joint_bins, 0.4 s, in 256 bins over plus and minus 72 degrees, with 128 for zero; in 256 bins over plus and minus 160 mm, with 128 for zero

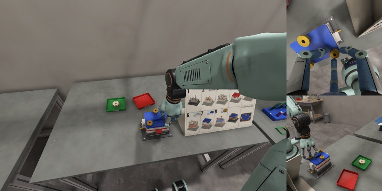R joints 3 -3 123 1 49 151, 337 -16 129, 0 0 -100, -90 -44 0, 35, tips 0 -25 146, 22 13 146, -22 12 147. Torso joints 187. Base. Camera 57 188 619, 69 -19 -70, -27 -96 0

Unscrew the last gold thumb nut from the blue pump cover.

128 128 128 128 128 130 52 128 131 129 125 127 128 132 126 128 128 128 128 128
